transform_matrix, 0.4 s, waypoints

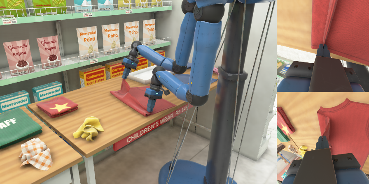R 483 -300 929, 37 28 -88, -70 -54 -47, 2. L 307 -24 828, 23 21 -95, -75 -58 -31, 3. Base. Camera 295 1164 1454, 6 -92 -40, -100 -6 -1
right matrix: 0.611 -0.700 0.370 0.483 -0.791 -0.541 0.285 -0.300 0.001 -0.467 -0.884 0.929; gripper: 0.002
left matrix: 0.618 -0.753 0.226 0.307 -0.786 -0.581 0.211 -0.024 -0.027 -0.308 -0.951 0.828; gripper: 0.003
base: 0.000 0.000 0.000

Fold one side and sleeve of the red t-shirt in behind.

right matrix: 0.611 -0.697 0.374 0.481 -0.791 -0.535 0.296 -0.302 -0.006 -0.477 -0.879 0.927; gripper: 0.003
left matrix: 0.618 -0.753 0.227 0.306 -0.786 -0.581 0.212 -0.024 -0.027 -0.309 -0.951 0.828; gripper: 0.000
